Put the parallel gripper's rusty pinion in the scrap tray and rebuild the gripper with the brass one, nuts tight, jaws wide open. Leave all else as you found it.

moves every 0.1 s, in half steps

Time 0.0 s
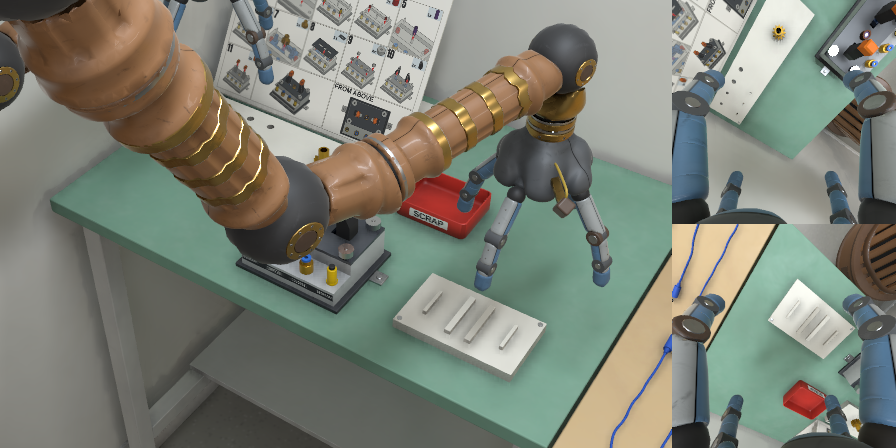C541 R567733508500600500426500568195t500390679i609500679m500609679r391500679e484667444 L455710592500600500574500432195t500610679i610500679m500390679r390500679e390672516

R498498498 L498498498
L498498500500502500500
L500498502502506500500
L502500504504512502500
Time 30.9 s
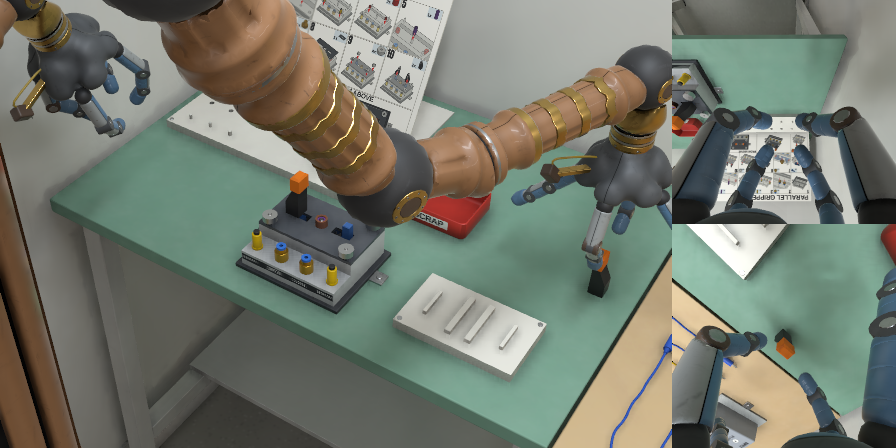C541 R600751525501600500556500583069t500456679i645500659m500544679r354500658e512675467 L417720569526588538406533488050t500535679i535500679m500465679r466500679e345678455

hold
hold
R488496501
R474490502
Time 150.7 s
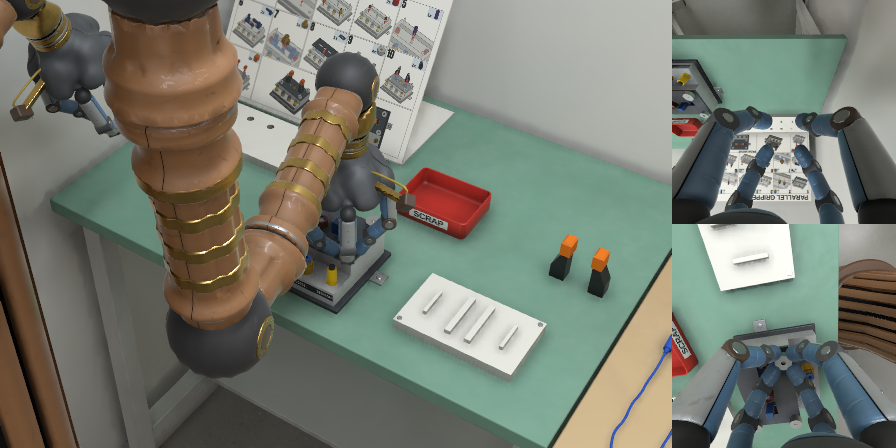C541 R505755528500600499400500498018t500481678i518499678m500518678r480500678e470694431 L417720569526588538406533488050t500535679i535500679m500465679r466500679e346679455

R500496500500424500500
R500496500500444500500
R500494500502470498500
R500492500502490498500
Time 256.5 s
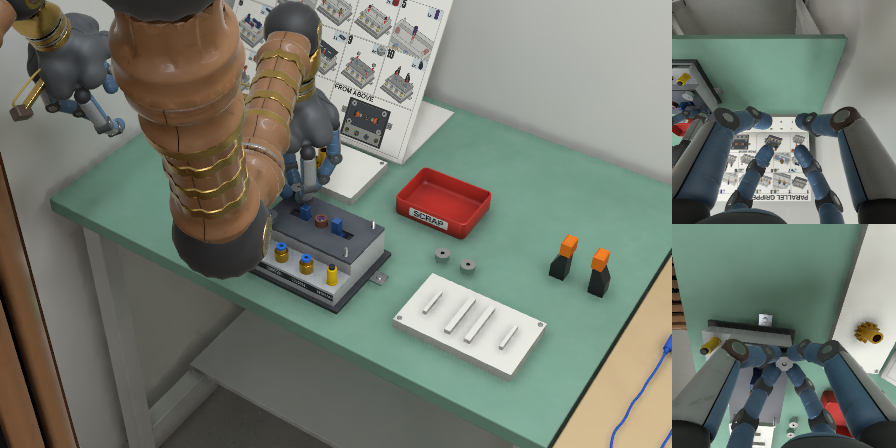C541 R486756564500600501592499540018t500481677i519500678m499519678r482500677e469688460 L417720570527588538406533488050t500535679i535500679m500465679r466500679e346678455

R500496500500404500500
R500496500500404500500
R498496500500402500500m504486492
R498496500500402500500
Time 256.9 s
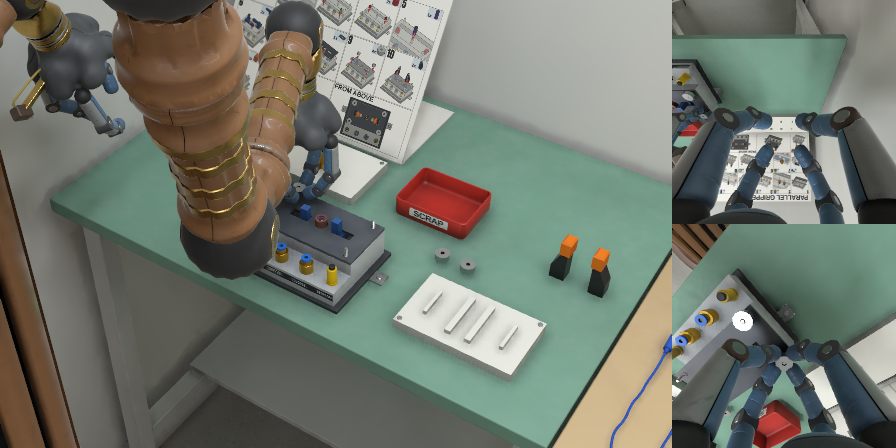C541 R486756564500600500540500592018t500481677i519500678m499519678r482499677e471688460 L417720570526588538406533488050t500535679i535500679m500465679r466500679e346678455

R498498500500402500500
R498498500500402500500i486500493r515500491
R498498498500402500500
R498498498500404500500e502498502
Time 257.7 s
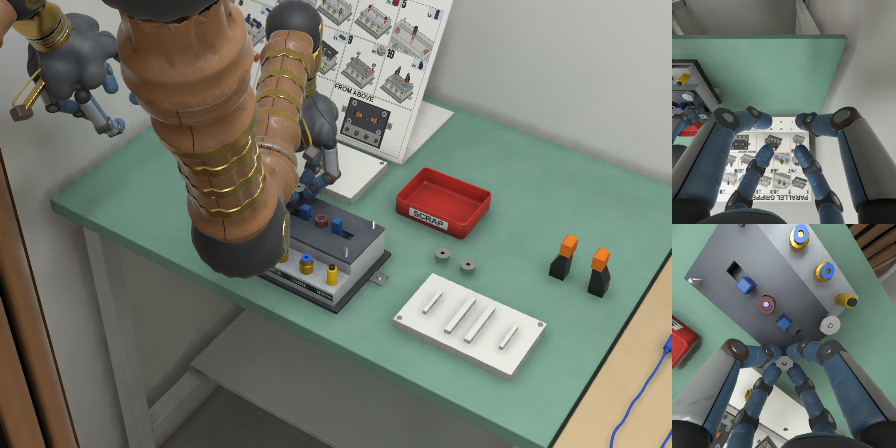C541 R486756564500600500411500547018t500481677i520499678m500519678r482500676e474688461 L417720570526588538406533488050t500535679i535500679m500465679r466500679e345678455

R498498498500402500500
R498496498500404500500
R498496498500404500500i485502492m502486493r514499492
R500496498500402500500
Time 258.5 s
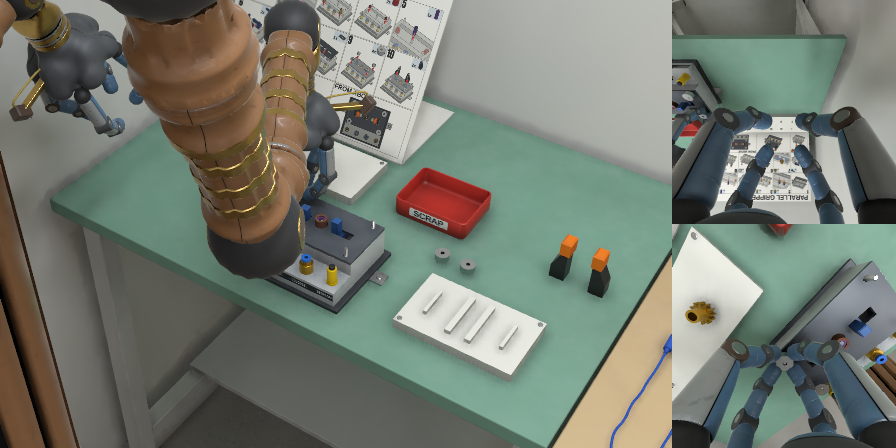C541 R486756564501600500446500416018t500481677i520500678m500519678r483499676e478688460 L417720570527588538406533488050t500535679i535500679m500465679r466500679e345678455

R500498498500446500500
R500498498500472500500
hold
hold
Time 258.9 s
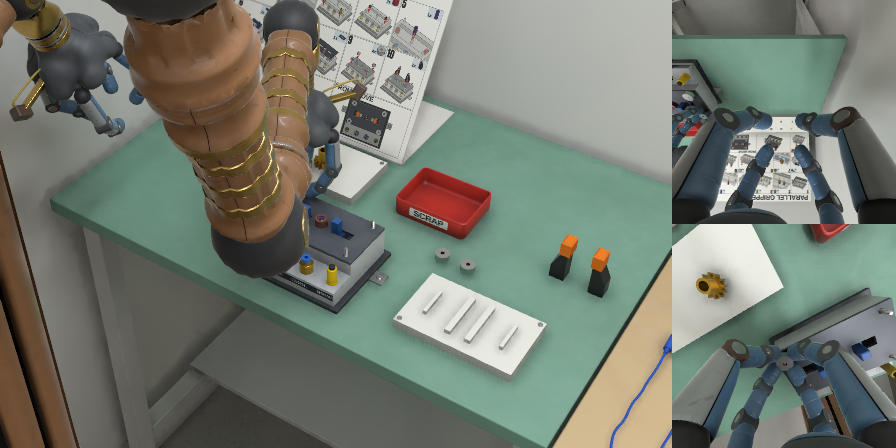C541 R486756564501600499469500405018t500481677i520500678m500519678r483499676e479688460 L417720570526588538406533488050t500535679i535500679m500465679r466500679e346678455

R500496498502500500500t500506497i489500494m502490494r510499494
Rt500502499i497500498m501497498r503500498
Rt500499500i501500500m500501500r499500500
Rt500499500i501500500m500501500r499500500
R500498498t500498500i502500500m500501500r498500500
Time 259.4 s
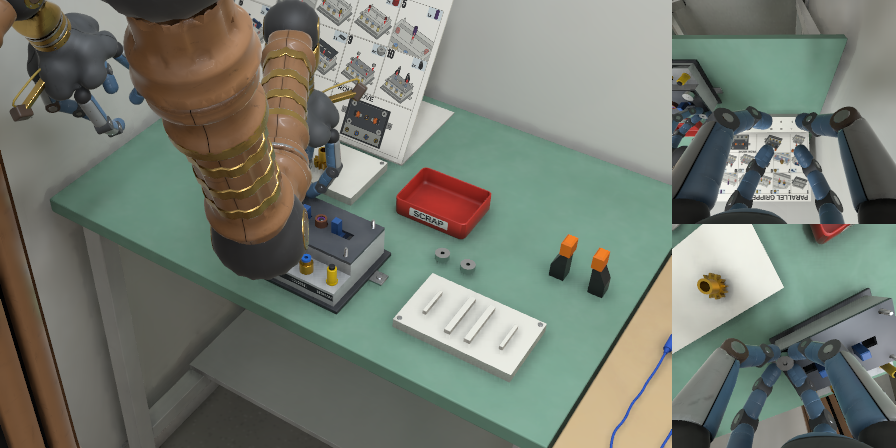C541 R486756564501600500469500405022t500480678i522500679m500521679r481500677e479688460 L417720570526588538406533488050t500535679i535500679m500465679r466500679e346678455

Rt500497500i502500500m500502500r498500500
Rt500498500
hold
Ri501500500m500502500
Rt500498501i502500500r498500501
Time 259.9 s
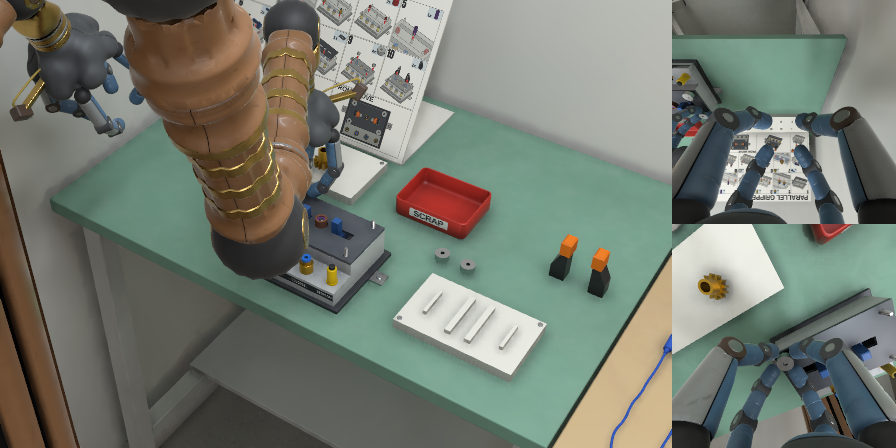C541 R486756564501600500469500405027t500477678i524500679m499524679r479500677e479688460 L417720570526588538406533488050t500535679i535500679m500465679r466500679e346678455

R500498496500506500500r497500501
R500498496500524500500t500498501m500502500r496500501
R500498498500546500500r497500501
R498500498500572500500t500499500
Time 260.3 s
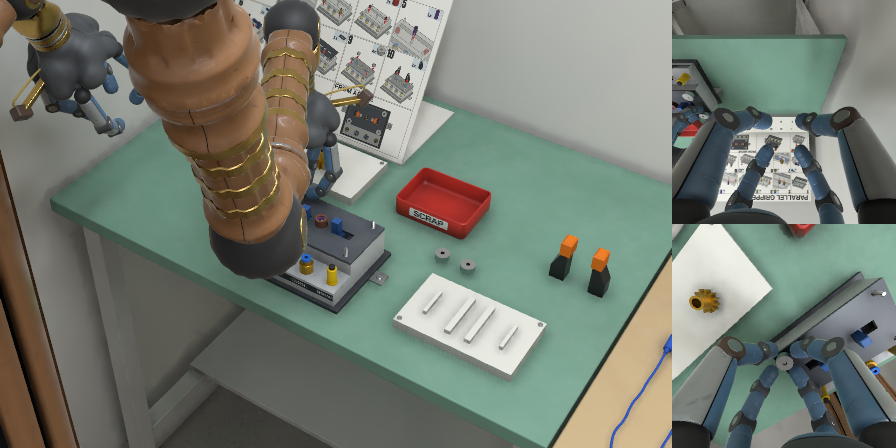C541 R486756564501600500452500412030t500475679i525500679m499525679r475500678e479688460 L417720570526588538406533488050t500535679i535500679m500465679r466500679e346678455

R500500498500590500500
R500500496500596500500t500499500
R500498496502598500500
R500498496502598500500
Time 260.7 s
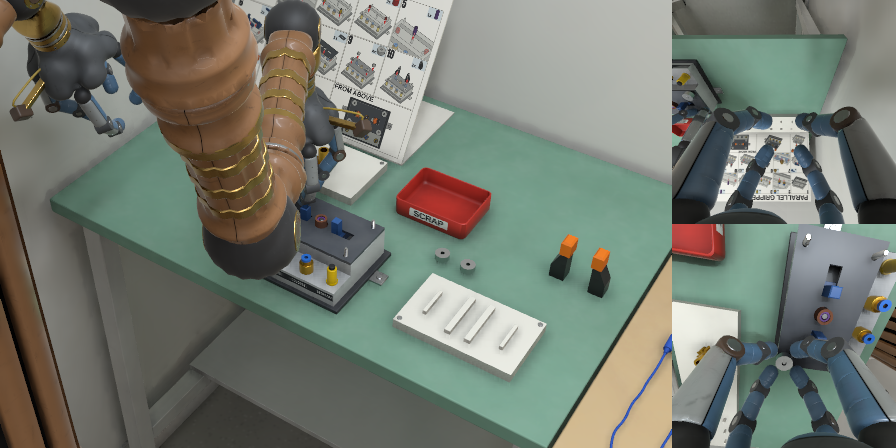C541 R486756564501600500406500466032t500474679i525500679m499526679r475500678e477688460 L417720570526588538406533488050t500535679i535500679m500465679r466500679e346678455

R500498498500596500500i501500500
R498502498500596500500
R500500498500598500500
R500498498500598500500e486500503
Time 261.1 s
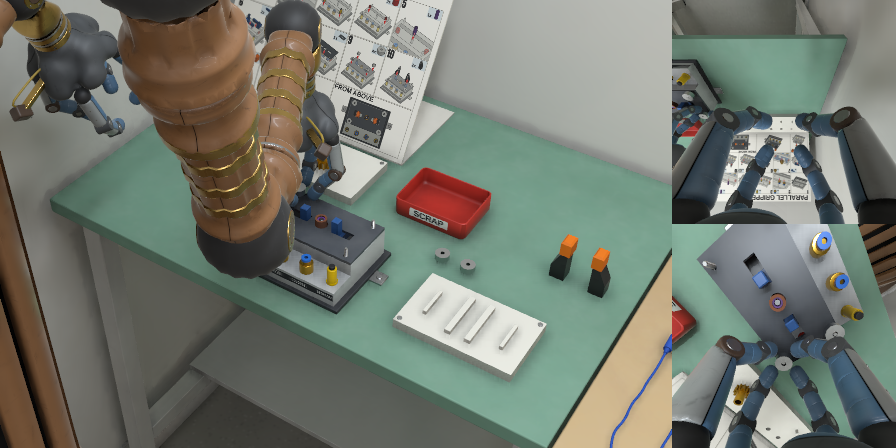C541 R486756564500600499412500547032t500474679i526500679m499526679r475500678e475688460 L417720570526588538406533488050t500535679i535500679m500465679r466500679e346678455

R500496498500596500500e484500503
R498498496502596500500
R500498496502598500500
R500498498500598500500
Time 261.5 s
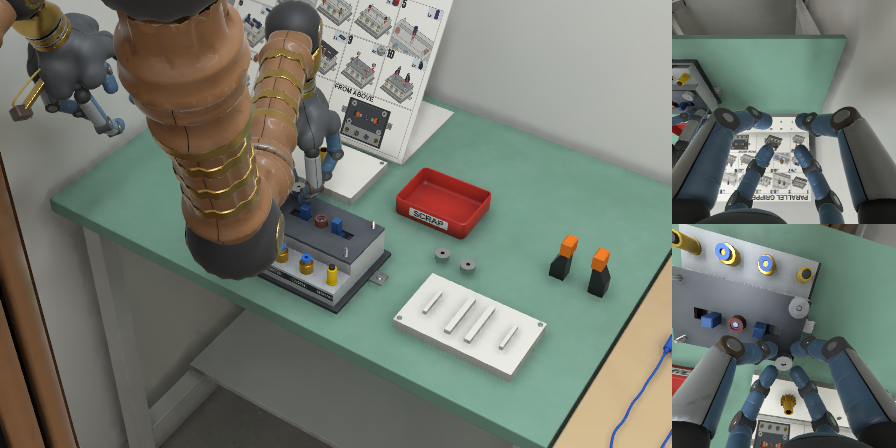C541 R486756564500600500459500591032t500474679i526500679m499526679r475500678e472688460 L417720570526588538406533488050t500535679i535500679m500465679r466500679e346679455

R500498498500596500500
R500500498500596500500
R500498496500598500500
R500498496502598500500
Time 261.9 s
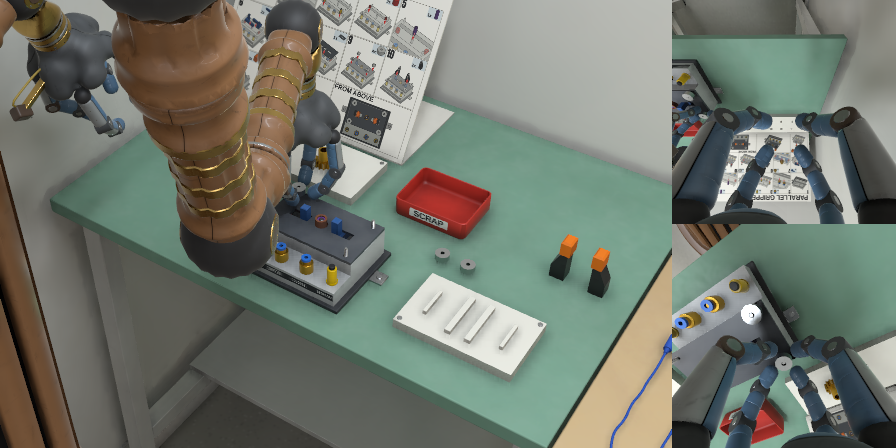C541 R486756564500600500541500591032t500474679i526500679m499526679r475500678e471688461 L417720570526588538406533488050t500535679i535500679m500465679r466500679e346679455

R500498498502596500500
R500498498500596500500
R500498498500598500500
R500498498502598500500
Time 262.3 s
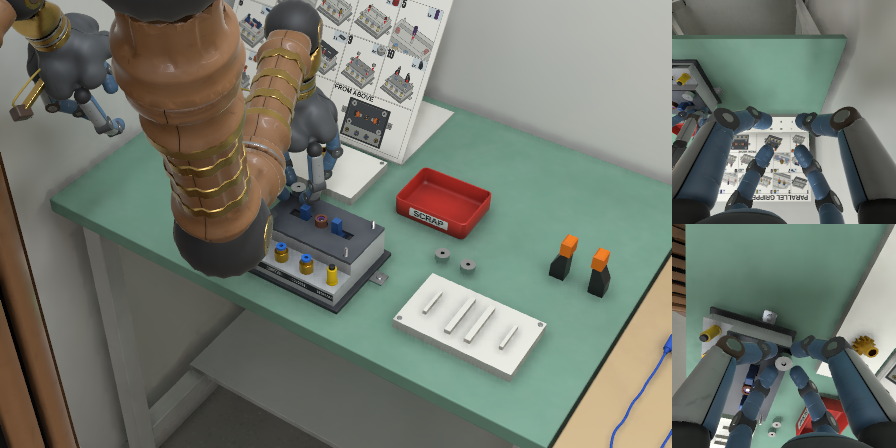C541 R486756564500600500588500548032t500474679i526500679m499526679r475500678e469688461 L417720570526588538406533488050t500535679i535500679m500465679r466500679e346679455

R498498498502596500500
R498500496500596500500
R500500496500598500500r498499501
R500498498502598500500
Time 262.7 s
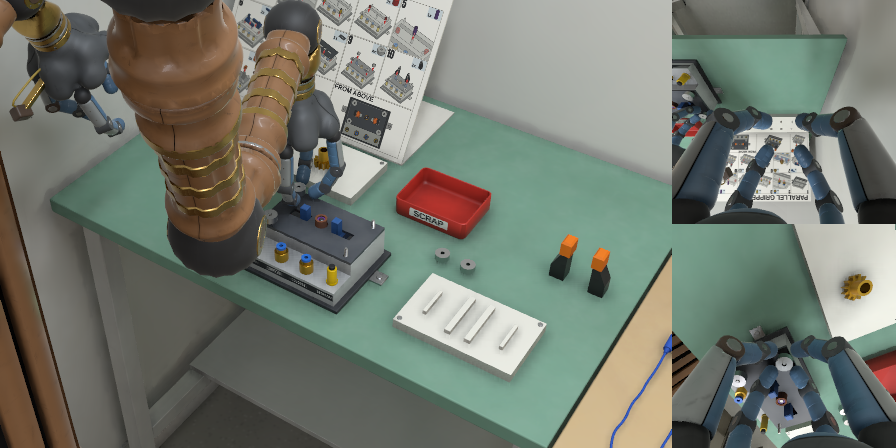C541 R486756564500600500597500475032t500474679i526500679m499526679r475500678e467688461 L417720570526588538406533488050t500535679i535500679m500465679r466500679e346679455

R500498498502598500500
R500498496500596500500
R500498498500596500500
R500500498500596500500e484496505
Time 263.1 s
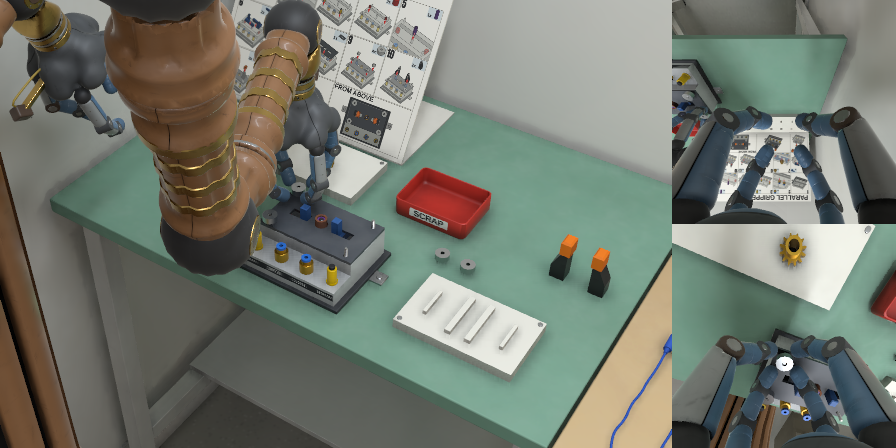C541 R486756564500600500546500411032t500474679i526500679m499526679r474500679e465688462 L417720570526588538406533488050t500535679i535500679m500465679r466500679e346679455

R500498498500584500500
R498498498500564498500
R501500494500538498500
hold
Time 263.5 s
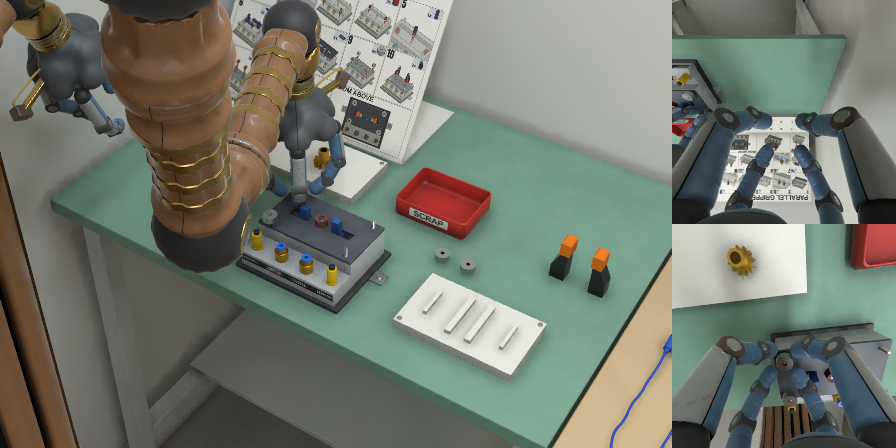C541 R486756564501600500508500400032t500474679i526500679m500526678r474500679e463687462 L417720570527588538406533488050t500535679i535500679m500465679r466500679e346678455

R500500496502502500500
R500500498
Rt500501500i499500500r501500500
Rt500505500i496500500m501496500r505500500
hold
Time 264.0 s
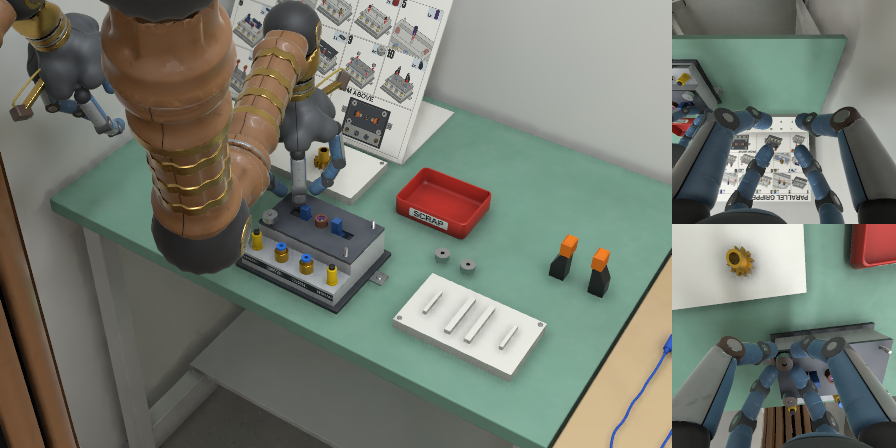C541 R486756564501600500507500400030t500476679i525500679m500525679r475500679e463688462 L417720570527588538406533488050t500535679i535500679m500465679r466500679e346678455

Rt500505500i495500500m500496500r501500500
Rt500504500i495500500m500496500
Rm500496500
Rt500502499i497500498m500497498r507501497
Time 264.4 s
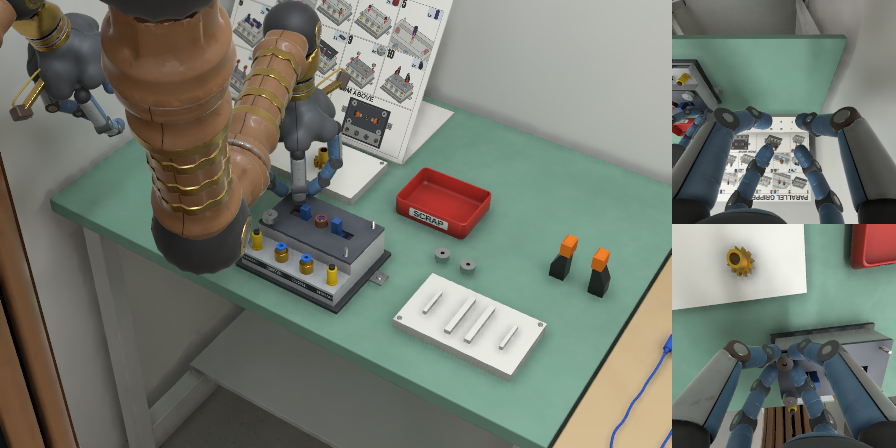C541 R486756564501600500507500400020t500481679i521500679m500521679r475499679e463688462 L417720570527588538406533488050t500535679i535500679m500465679r466500679e346678455

Rt500506496i491500494m500491494r514501494
Rt500509494i486500491m500486491r518501491
Rt500508495i488501493m500488493r512500494
Rt500506496i490501495m500491495r509500495
Rt500506497
hold
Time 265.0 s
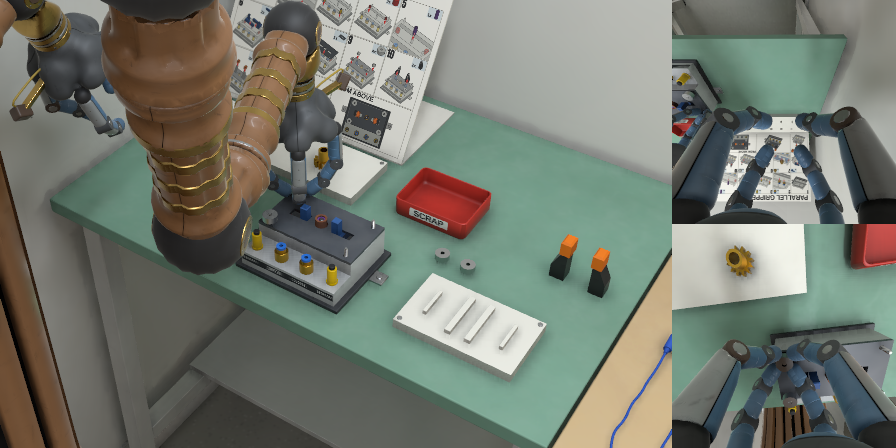C541 R486756564501600500507500400018t500482677i519499678m500520677r481500677e463688462 L417720570526588538406533488050t500535679i535500679m500465679r466500679e346678455

R500496498500484500500
R500496498500462500500
R498496498500438500500t500507496i489500494m501489494r511501494
R500496498500416500500t500508495i488500493m502487493r513501493
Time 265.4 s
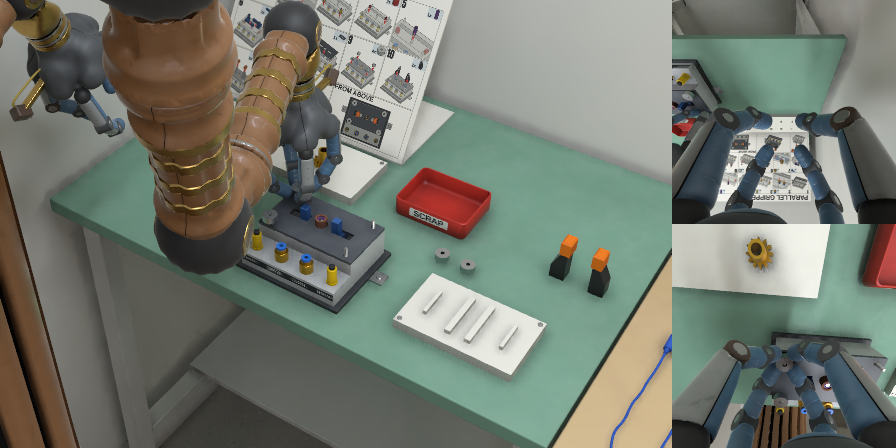C541 R486756564501600500534500406018t500482678i519500678m499520677r481499677e464688462 L417720570527588538406533488050t500535679i535500679m500465679r466500679e346678455

R500496498500404500500t500509495i485500492m502485492r515501492
R500496498500402500500i486500492
R500496498500404500500
R500496498500404500500
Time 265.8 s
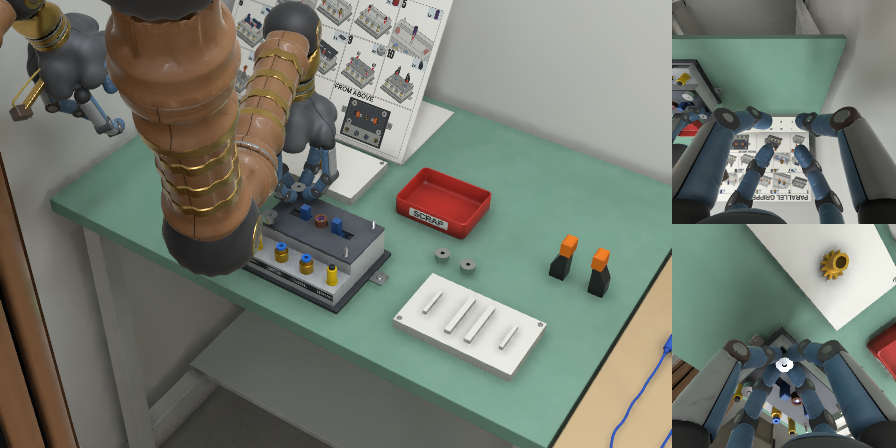C541 R486756564501600500588500453018t500482677i519500677m499520677r481499677e466688461 L417720570527588538406533488050t500535679i535500679m500465679r466500679e346678455

R500496498500402500500
R502496498500402500500
R502496498500402500500
R500496498500402500500
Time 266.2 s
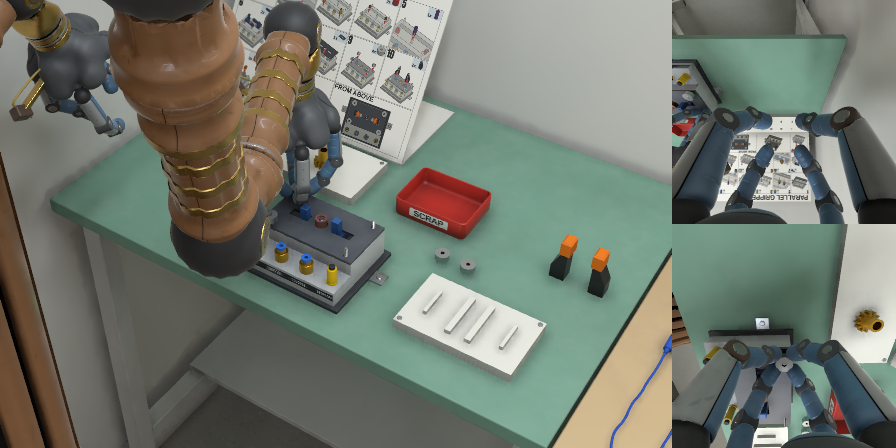C541 R486756564500600500597499526017t500482677i519499677m499519677r481499677e468688461 L417720570527588538406533488050t500535679i535500679m500465679r466500679e346678455

R500496498500404500500
R500494498500404500500
R500494500500402500500
R500496500500402500500
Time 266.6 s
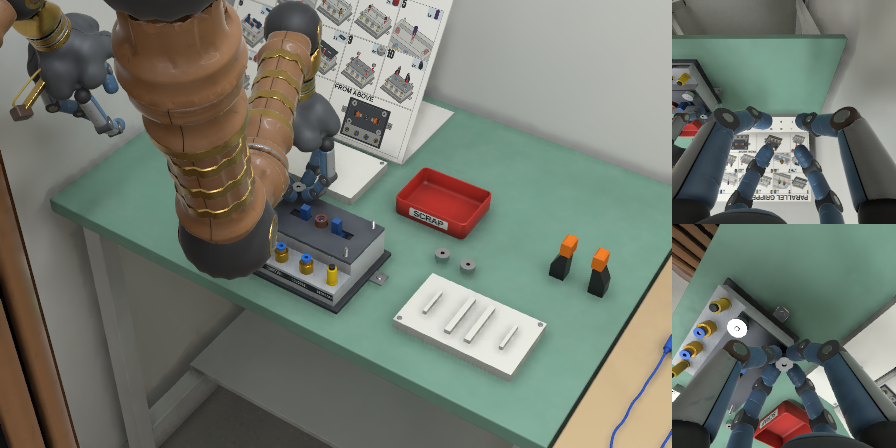C541 R486756564500600500553500585017t500482678i519499677m499519677r481499677e471688460 L417720570527588538406533488050t500535679i535500679m500465679r466500679e346678455

R500496500500402500500i487501493m503486493
R500496500500402500500
R500496500500404500500
R500496500500404500500
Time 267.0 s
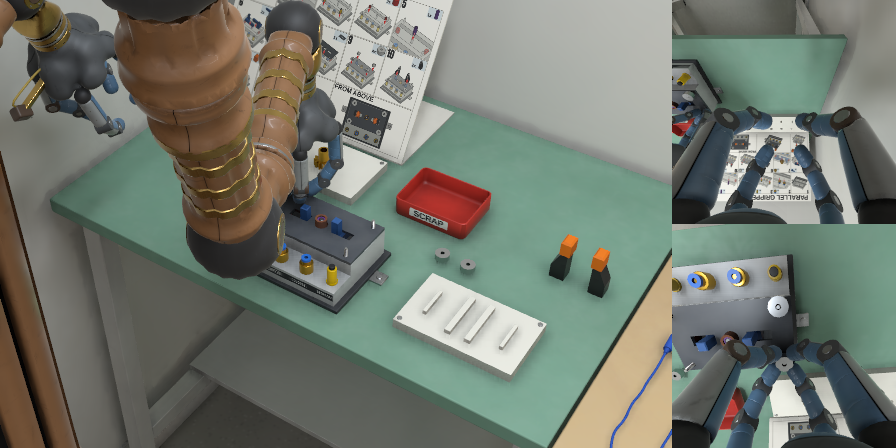C541 R486756564500600500490500600017t500482678i519499677m500519677r481499677e473688460 L417720570527588538406533488050t500535679i535500679m500465679r466500679e346678455

R500496500500402500500e502498504
R500496500500402500500
R498496500500402500500
R498496498500402500500
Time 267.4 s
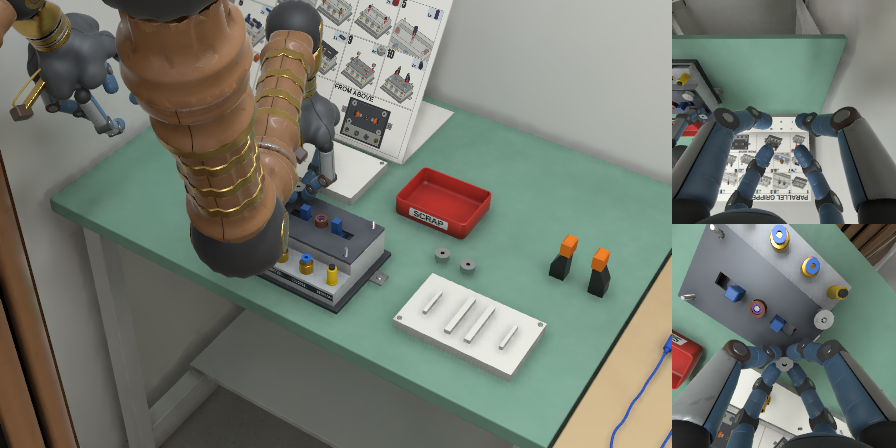C541 R487756564500600500419500559017t500482678i519499678m500519678r481499677e474688461 L417720570526588538406533488050t500535679i535500679m500465679r466500679e346678455

R498496498500404500500
R498496498500404500500
R498496498500402500500
R498496498500402500500
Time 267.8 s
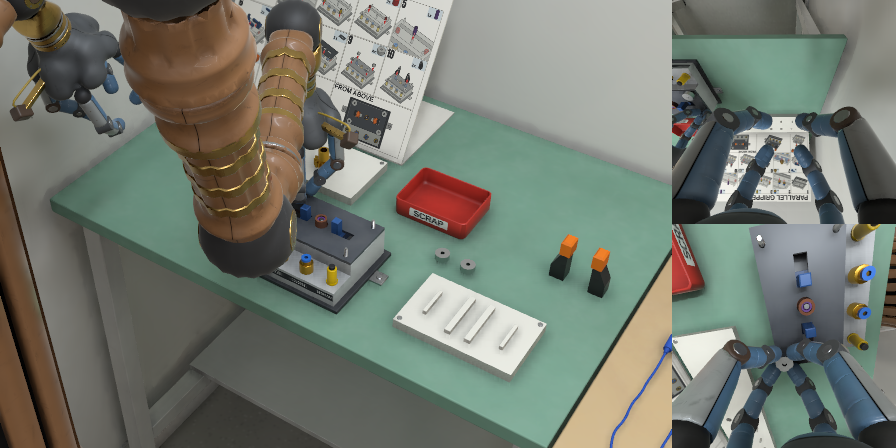C541 R487756564500600499401500488017t500482678i519499678m501519678r481499677e476688460 L417720570526588538406533488050t500535679i535500679m500465679r466500679e345678455

R498496498500402500500
R498496496500402500500
R498496496500404500500
R498496496500410500500
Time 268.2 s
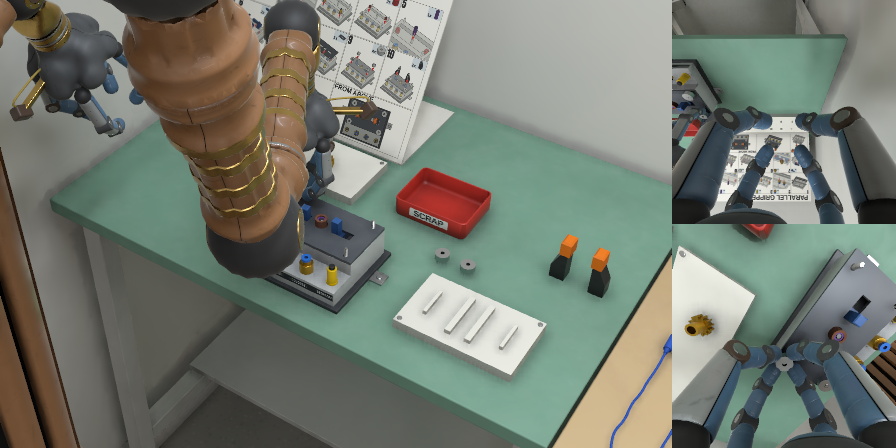C541 R486756564501600499435500424017t500482678i519499678m501519678r481499677e478688460 L417720570526588538406533488050t500535679i535500679m500465679r466500679e345678455

R498496496500428500500
R498496496500452500500
R500496496500478500500
hold
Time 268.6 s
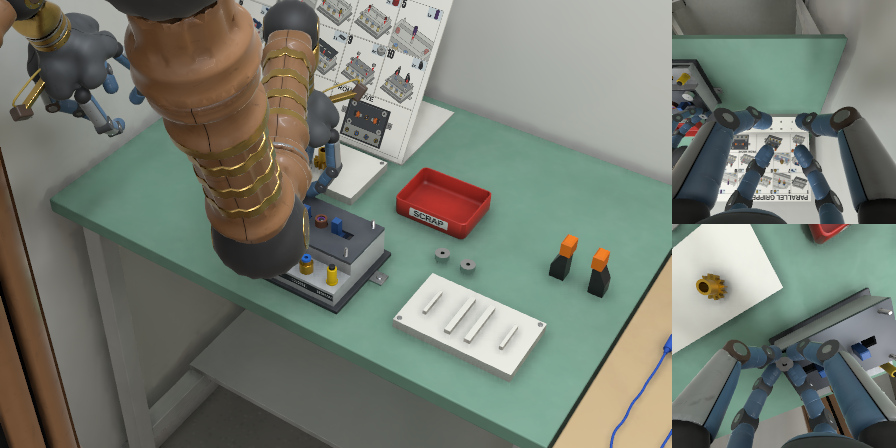C541 R486756564501600500468500405017t500482678i519499678m501519678r482499677e479688460 L417720570526588538406533488050t500535679i535500679m500465679r466500679e345678455

hold
Rt500506497i491502496m501492496r509501496
Rt500501499i498500499m500498499r502500499
Rt500499500i501500500m500501500r499500500
Rt500499500i501500500m500501500r499500500
Rt500498499i502500499m500502499r498500499
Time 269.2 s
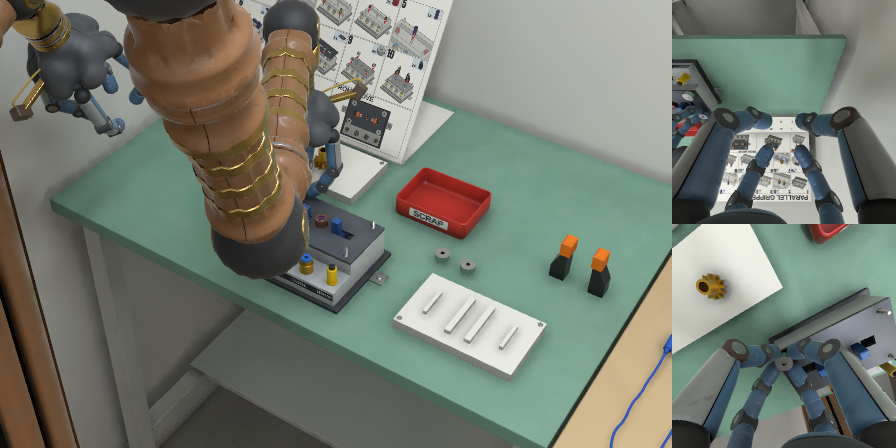C541 R486756564501600500469500405022t500480678i521499678m501521678r479499678e479688460 L417720570527588538406533488050t500535679i535500679m500465679r466500679e345678455

Rt500498499i502500499m500503499r498500499
Rt500498500i503500500m500503500r498500500
Rt500498500i502500500r498500500
Rt500498501i502501501m500502501r498501501
Rt500497501r498501501
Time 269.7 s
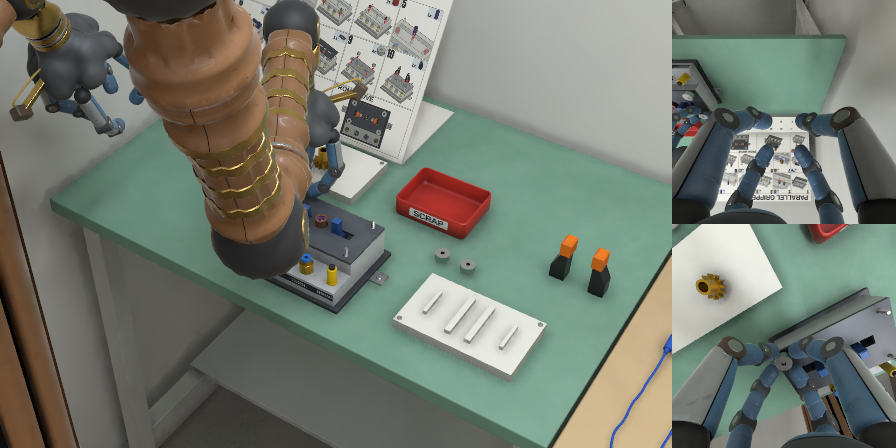C541 R486756564501600500468500405027t500477678i524499678m501523678r477499677e479688460 L417720570526588538406533488050t500535679i535500679m500465679r466500679e345678455

R498500498500508500500r498501501
R500498498502528500500i501501501m500501501r498500501
R500498498502550500500
R498498498500574500500
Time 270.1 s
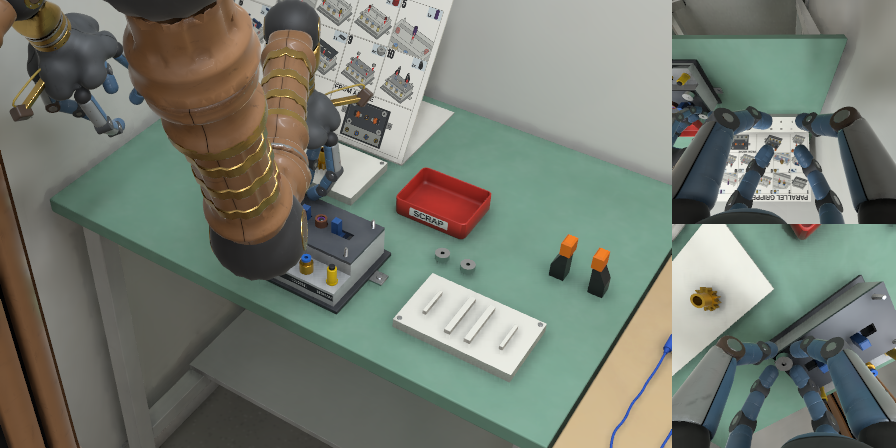C541 R486756564501600500449501414031t500475679i525500679m501525679r475500679e479688460 L417720570526588538406533488050t500535679i535500679m500465679r466500679e346678455

R500498498500592500500
R500498498500598500500
R500498498500598500500
R500498498502596500500
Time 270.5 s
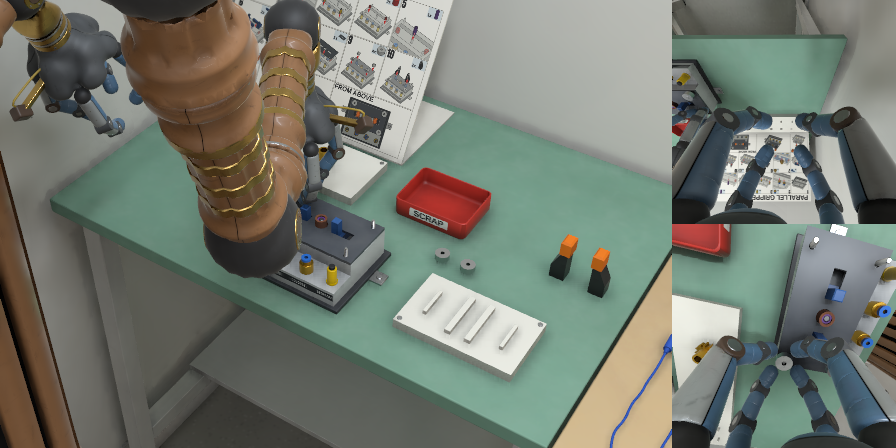C541 R486756564501600499408500460031t500475679i526500679m501525679r475500679e477688460 L417720570526588538406533488050t500535679i535500679m500465679r466500679e346678455

R498500498502596500500
R498500498500598500500e486500505
R500498498500598500500
R500498498500596500500
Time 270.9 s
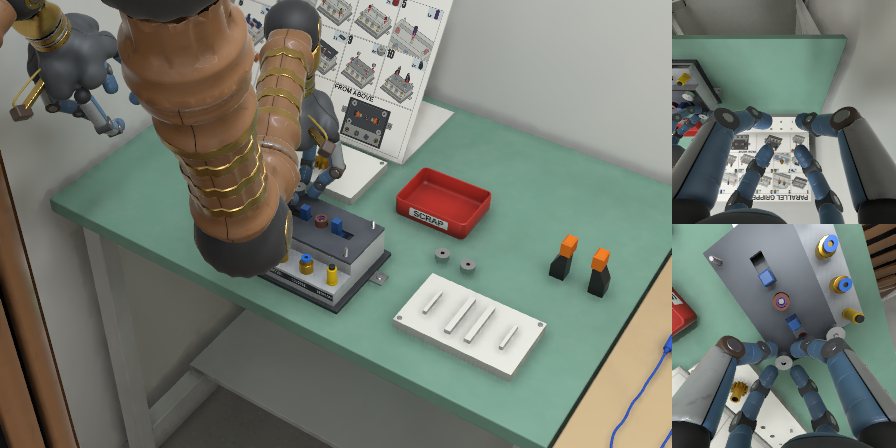C541 R486756564500600500409500542031t500475679i525500679m501525679r475500679e474688461 L417720570526588538406533488050t500535679i535500679m500465679r466500679e346678455

R502500496500598500500
R500498498502598500500
R500498498502596500500
R500498496500596500500
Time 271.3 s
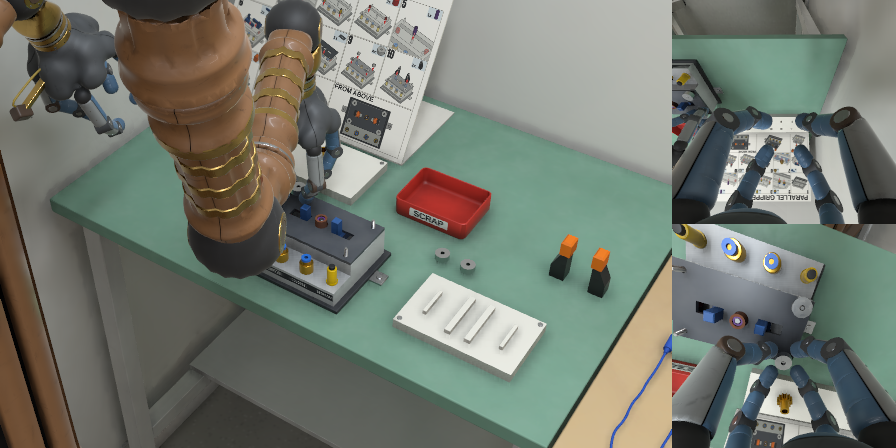C541 R486756564500600500462500593031t500475679i525500679m501525679r475500679e473688461 L417720570526588538406533488050t500535679i535500679m500465679r466500679e346678455

R500500496500598500500
R498498498500598500500
R500498498502596500500
R500498498502596500500
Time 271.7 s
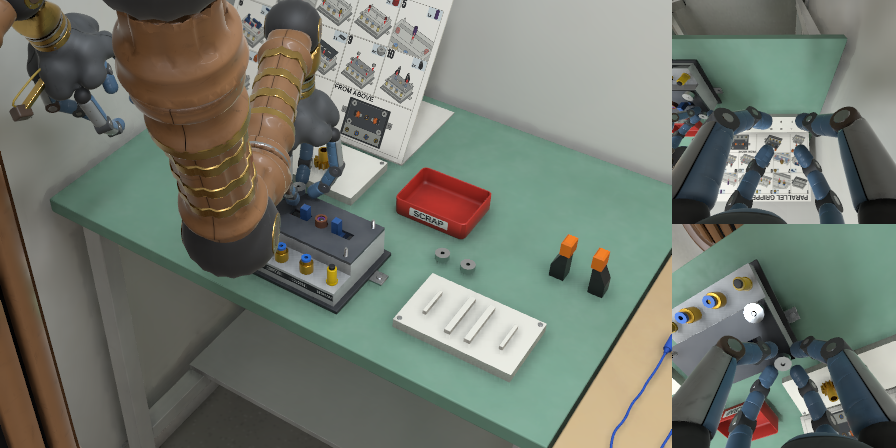C541 R486756564500600500527500596031t500475679i525500679m501525679r475500679e471688461 L417720570526588538406533488050t500535679i535500679m500465679r466500679e346678455

R500498496500598500500
R500498496500598500500
R500498498502596500500
R500498498502596500500
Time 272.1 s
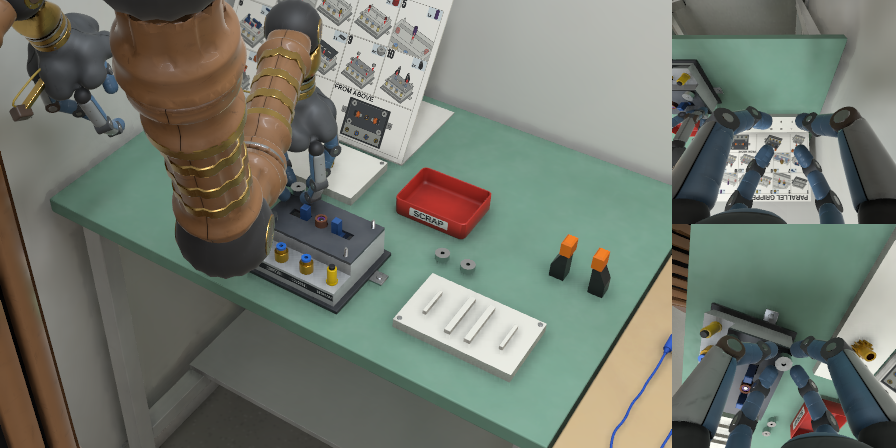C541 R486756564500600501590499544031t500475679i525500679m501525679r475500679e469688461 L417720570526588538406533488050t500535679i535500679m500465679r466500679e346678455

R500498498500598500500
R498498496500598500500
R498500496502596500500e484500501
R500498498502596500500
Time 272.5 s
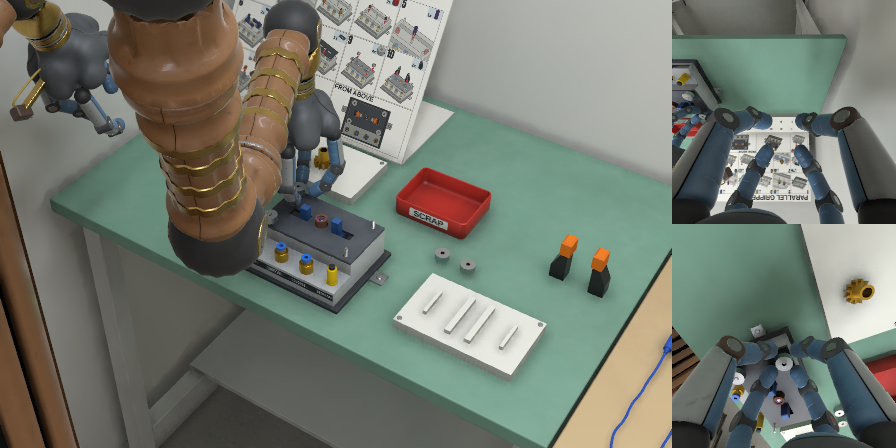C541 R486756564500600500596500472031t500475679i525500679m501525679r475500679e467688461 L417720570526588538406533488050t500535679i535500679m500465679r466500679e346678455

R500498498502598500500
R500498498500598500500
R500498498500596500500
R498498498500594500500
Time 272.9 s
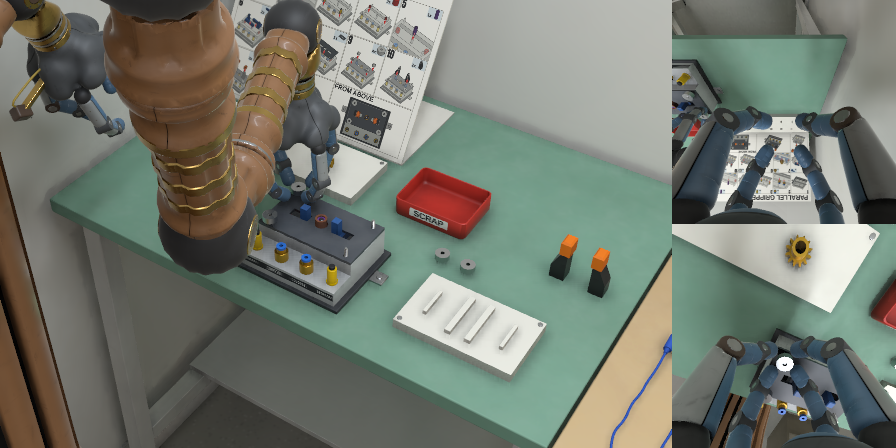C541 R486756564501600500551500414031t500475679i525500679m501525679r475500679e464688462 L417720570526588538406533488050t500535679i535500679m500465679r466500679e346678455

R500500496500580500500
R500498496500560500500
R500498496500532498500m499501500
R500498496500510498500m499501500
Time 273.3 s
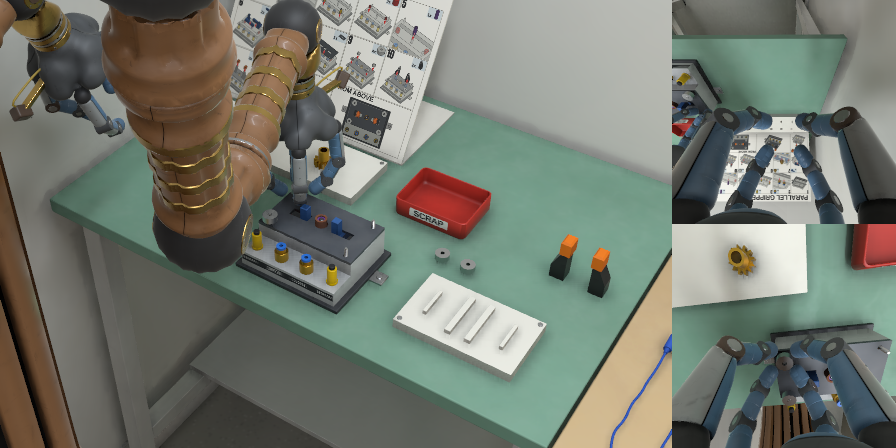C541 R486756564501600500507500400031t500475679i525500679m501525679r475500679e463687462 L417720570526588538406533488050t500535679i535500679m500465679r466500679e346678455

hold
hold
Rt500502500i497500500m500498500r502500500
Rt500505500i494500500m500495500r505500500
hold
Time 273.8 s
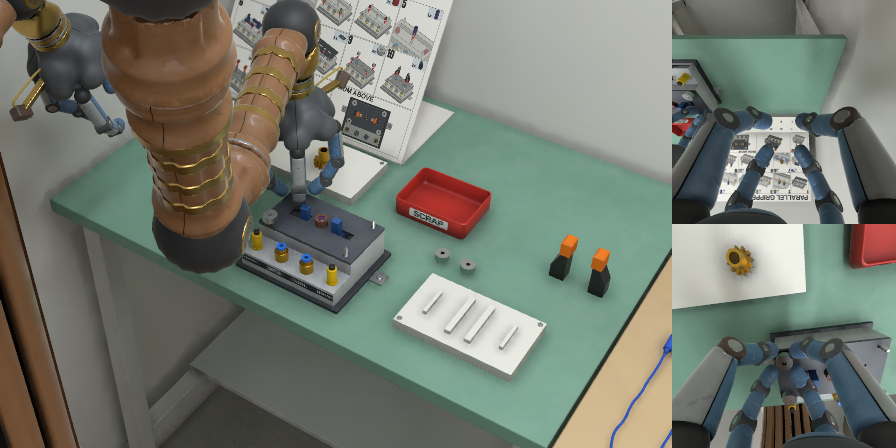C541 R486756564501600500507500400029t500476679i524500679m500525679r475500679e463687462 L417720570526588538406533488050t500535679i535500679m500465679r466500679e346678455

Rt500505500i495500499m500495500r505500500
Rt500501499i497500498m500498499r502500499
Rt500504498i492500496m500493497r506500497
Rt500507496i488500494m500489494r510500494
Rt500508496i487500493m500488493r511500494
Rm500489494
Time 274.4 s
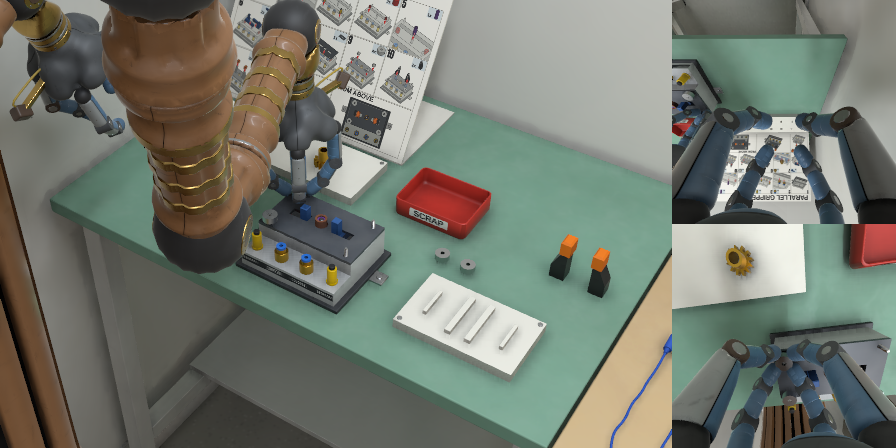C541 R486756564501600500507500400019t500481678i519500678m500519678r481500677e463687462 L417720570526588538406533488050t500535679i535500679m500465679r466500679e346678455

Rt500506496m500490494r509500495
Ri489500494m500490495
hold
R500498498502498500500
R500498498502480500500
R498496498500458500500
R498496500500434500500t500507497i488499494m501489494r510501495
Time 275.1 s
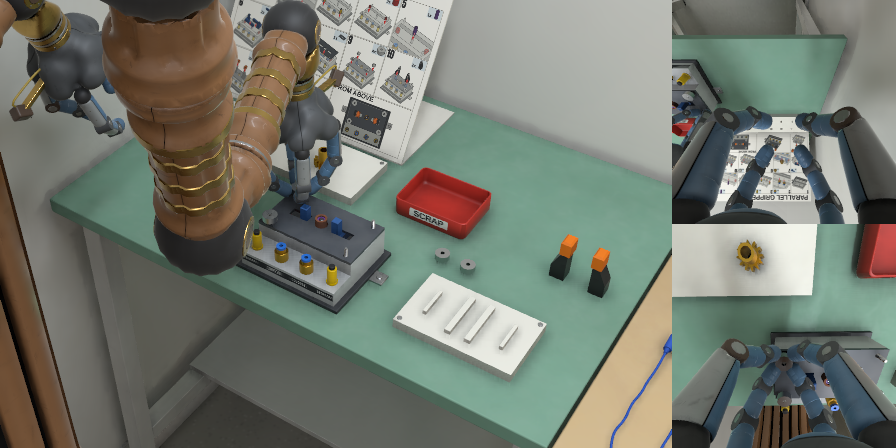C541 R486756564501600500523500403019t500481677i519501678m500519678r481499677e464688461 L417720570527588538406533488050t500535679i535500679m500465679r466500679e346678455

R500496500500412500500t500509496i485498492m501487493r512502494
R500496498500404500500t500509495i483498491m501485491r514502492
R500496498500402500500
R500496498500402502500i484498491
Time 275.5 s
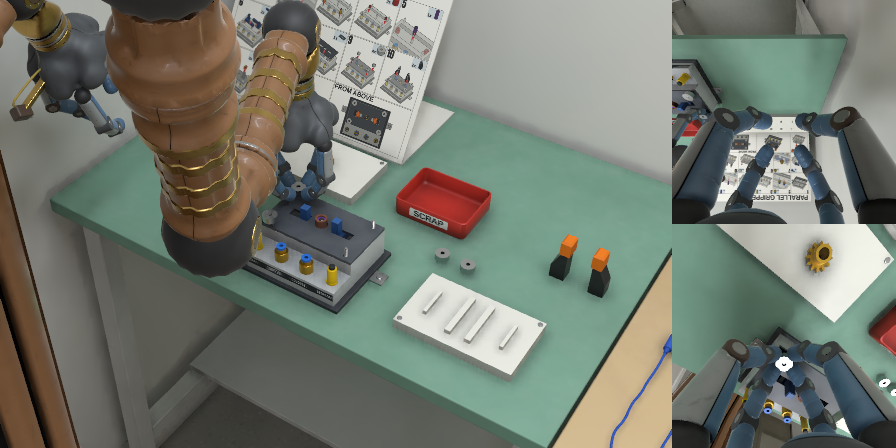C541 R486756564501600501574499433018t500481677i518501678m500519678r481499677e466688461 L417720570527588538406533488050t500535679i535500679m500465679r466500679e346678455

R500496498500402502500
R500496498500402500500
R500496498500404500500
R498496498500404500500
